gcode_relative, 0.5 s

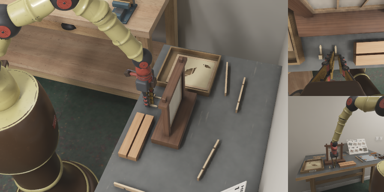R 619 85 29, 1 0 -100, -39 -92 0, 13. Camera 690 -983 1355, -5 64 -77, 100 -3 -9

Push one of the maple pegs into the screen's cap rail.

G91 G1 X-5.0 Y-36.6 Z87.6 A0.0 B0.0 C0.0 S11.1
